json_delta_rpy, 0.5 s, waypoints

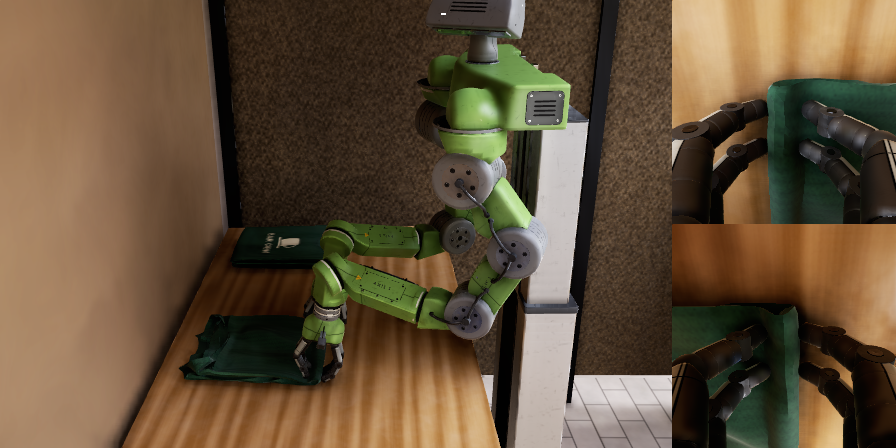R 384 -101 819, 18 0 -98, -98 2 -18, 24, tips 18 -20 147, 18 19 147, -18 20 147, -18 -20 146. L 389 92 818, 18 0 -98, 98 -6 18, 26, tips 19 21 146, 18 -20 146, -18 -21 146, -18 21 146. Base. Camera 274 1456 1731, 4 -93 -37, -100 -3 -3

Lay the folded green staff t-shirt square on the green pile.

{"right": {"position": {"x": 4.0, "y": -0.5, "z": -2.1}, "rotation": {"roll": 0.3, "pitch": 0.6, "yaw": -0.5}, "grip": 0.00, "thumb": {"thumb_x": 0.0, "thumb_y": 9.4, "thumb_z": 0.4}, "index": {"index_x": 0.0, "index_y": -9.7, "index_z": 0.0}, "middle": {"middle_x": 0.0, "middle_y": -9.8, "middle_z": -0.1}, "ring": {"ring_x": 0.0, "ring_y": 7.3, "ring_z": 0.1}}, "left": {"position": {"x": 4.8, "y": -0.2, "z": -1.6}, "rotation": {"roll": 0.0, "pitch": 0.2, "yaw": 0.0}, "grip": 0.02, "thumb": {"thumb_x": 0.0, "thumb_y": -7.6, "thumb_z": 0.6}, "index": {"index_x": 0.0, "index_y": 8.2, "index_z": 0.5}, "middle": {"middle_x": 0.0, "middle_y": 7.7, "middle_z": 0.3}, "ring": {"ring_x": 0.0, "ring_y": -6.4, "ring_z": 0.9}}, "base": {"forward": -0.2, "left": 0.0, "turn_left": 0.0}}
